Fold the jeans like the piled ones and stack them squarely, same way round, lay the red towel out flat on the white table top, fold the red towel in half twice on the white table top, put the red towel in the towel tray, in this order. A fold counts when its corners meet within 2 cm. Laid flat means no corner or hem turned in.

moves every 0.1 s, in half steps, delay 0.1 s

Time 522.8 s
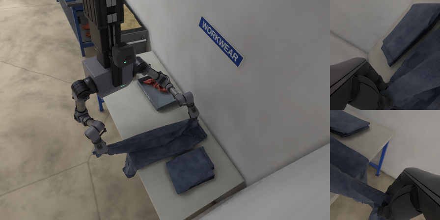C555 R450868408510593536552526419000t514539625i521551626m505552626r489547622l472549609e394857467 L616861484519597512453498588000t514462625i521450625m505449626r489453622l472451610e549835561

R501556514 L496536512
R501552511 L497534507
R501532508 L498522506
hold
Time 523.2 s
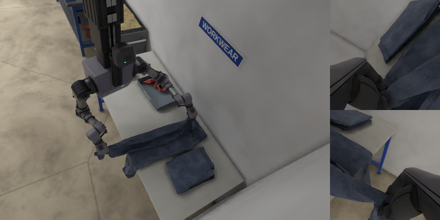C555 R450879411509593537552527419000t514539625i521551626m505552626r489547622l472549609e395856477 L615868486519598512453498588000t514462625i521450625m505449626r489453622l472451610e546835565

R501500498
hold
hold
hold
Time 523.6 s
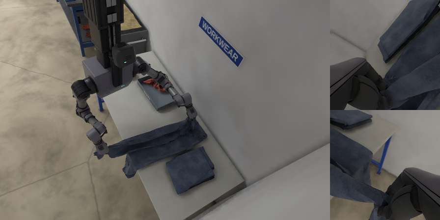C555 R450879411509593536552526419000t514539625i521551626m505552626r489547622l472549609e395856479 L615869486519598512453498588000t514462625i521450625m505449626r489453622l472451610e546835565

hold
hold
hold
hold
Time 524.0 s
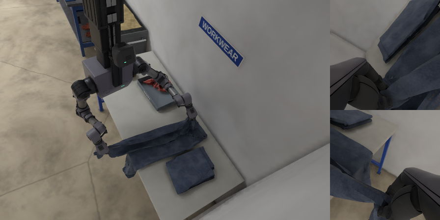C555 R450879411509593536552526419000t514539625i521551626m505552626r489547622l472549609e395856479 L615869486519598512453498588000t514462625i521450625m505449626r489453622l472451610e546835565

hold
hold
hold
hold
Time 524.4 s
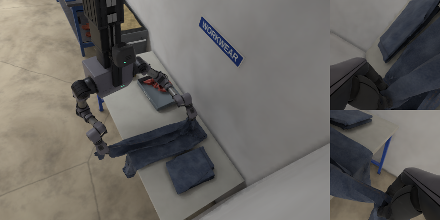C555 R450879411509593536552526419000t514539625i521551626m505552626r489547622l472549609e395856479 L615869486519598512453498588000t514462625i521450625m505449626r489453622l472451610e546835565

hold
hold
hold
hold
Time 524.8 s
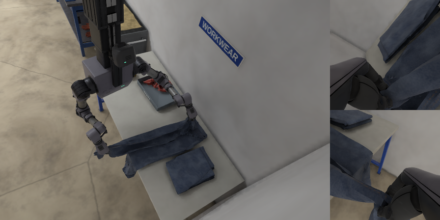C555 R450879411509593536552526419000t514539625i521551626m505552626r489547622l472549609e395856479 L615869486519598512453498588000t514462625i521450625m505449626r489453622l472451610e546835565

hold
hold
hold
hold
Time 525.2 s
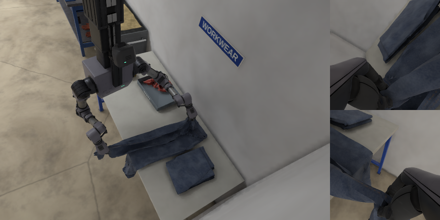C555 R450879411509593536552526419000t514539625i521551626m505552626r489547622l472549609e395856479 L615869486519598512453498588000t514462625i521450625m505449626r489453622l472451610e546835565

hold
hold
hold
hold
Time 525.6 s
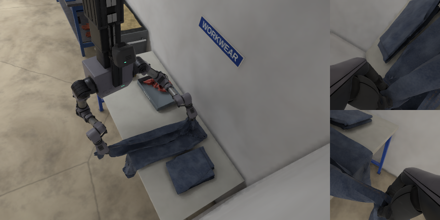C555 R450879411509593536552526419000t514539625i521551626m505552626r489547622l472549609e395856479 L615869486519598512453498588000t514462625i521450625m505449626r489453622l472451610e546835565

hold
hold
hold
R504480488498500499500 L504490495
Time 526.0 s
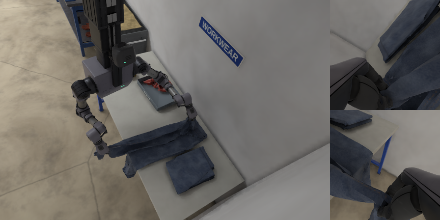C555 R450879411509593536552526419000t514539625i521551626m505552626r489547622l472549609e395856479 L615869486519598512453498588000t514462625i521450625m505449626r489453622l472451610e546835565

R509460476497502497500 L506482489
R511452468495502496500 L510476485
R510452469495502493500 L509476486
R509454474497502495500 L506478489
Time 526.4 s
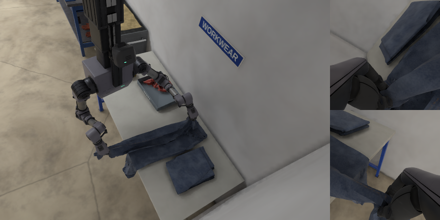C555 R452871406512593534552523418000t514539625i521551626m505552626r489547622l472549609e395857473 L616865484519598512453499588000t514462625i521450625m505449626r489453622l472451610e547835563

R508454471497502495500 L504478488
R511454470497502495500 L509476486
R510454472497502495500 L509476486
R509454474497502495500 L507478488
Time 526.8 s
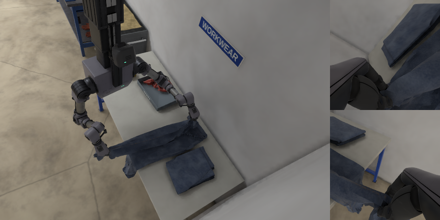C555 R454862400516594531551519416000t514539625i521551626m505552626r489547622l472549609e394857462 L617861482519598512453498588000t514462625i521450625m505449626r489453622l472451610e549835559

R508452471495502493500 L507478488
R510452469495502493500 L506478487
R510458472497500495500 L507478488
R507474482 L505484494
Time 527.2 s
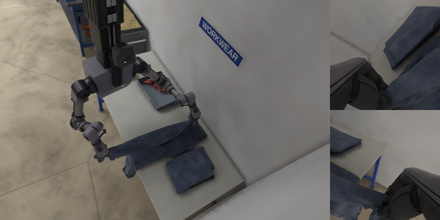C555 R456852394520594527551514415000t514539625i521551626m505552626r489547622l472549609e391855450 L618856479518598512453498588000t514462625i521450625m505449626r489453622l472451610e551836555

hold
hold
L502500501
B499500500
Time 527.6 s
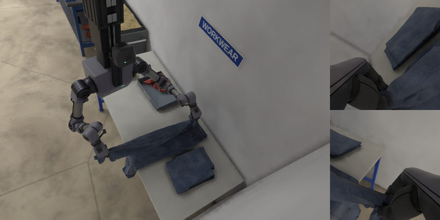C555 R457850392520594527551513415000t514539625i521551626m505552626r489547622l472549609e390854445 L619855479518598512453498588000t514462625i521450625m505449626r489453622l472451610e551835553

B491502500
B477505500
B462508500
B454509500
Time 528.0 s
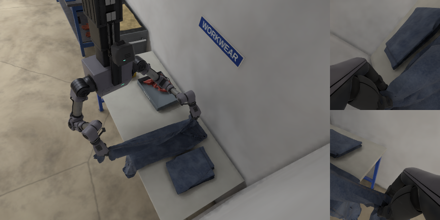C555 R454850397520594527551513415000t514539625i521551626m505552626r489547622l472549609e388854448 L617855483519598512453499588000t514462625i521450625m505449626r489453622l472451610e549836557

B454509500
B465507500
B481504500
hold
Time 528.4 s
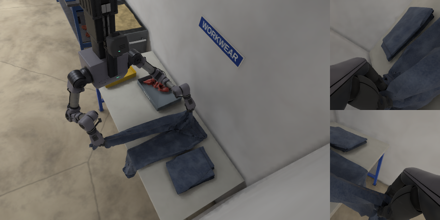C555 R446851414520594527551514415000t514539625i521551626m505552626r489547622l472549609e380854465 L608855500518598512453498588000t514462625i521450625m505449626r489453622l472451610e541835573

hold
hold
hold
hold
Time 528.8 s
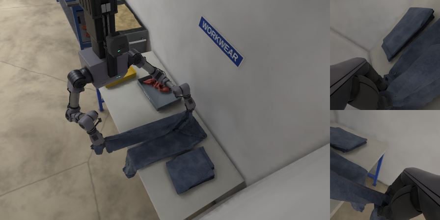C555 R446850413520594527551513415000t514539625i521551626m505552626r489547622l472549609e380854466 L608855499519598512453498588000t514462625i521450625m505449626r489453622l472451610e541835574

hold
hold
R503516497 L502506494
R505534494502500501500 L503510490
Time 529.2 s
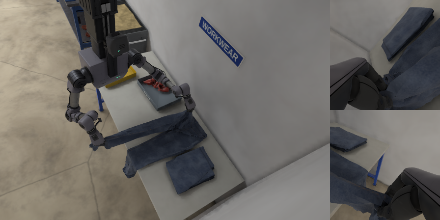C555 R446850413520594527551513415000t514539625i521551626m505552626r489547622l472549609e380854466 L608855499519598512453498588000t514462625i521450625m505449626r489453622l472451610e541835574

R509542492 L506514487
R509540492502498501500 L507512488
R509540492 L506514487
R506538492502500501500 L504514488
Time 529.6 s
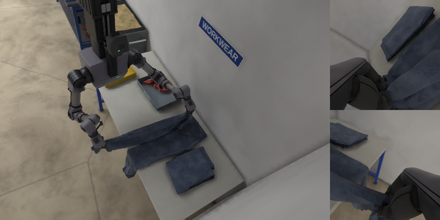C555 R448860411519594529552515416000t514539625i521551626m505552626r489547622l472549609e383856471 L609858496519598512453498588000t514462625i521450625m505449626r489453622l472451610e539838568

R508540491 L504514488
R509540492502500501500 L508512491
R510538488 L509514486
R511534483503498500500 L510516482
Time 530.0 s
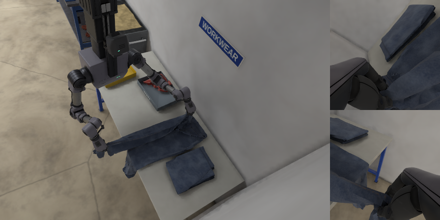C555 R449868410518594530552517416000t514539625i521551626m505552626r489547622l472549609e385857474 L610861494519598512453498588000t514462625i521450625m505449626r489453622l472451610e538840565

R512532479504498501500 L510518478
R515530476 L510520478
R517528475502500501500 L513520477
R517530475503498503500 L515520479
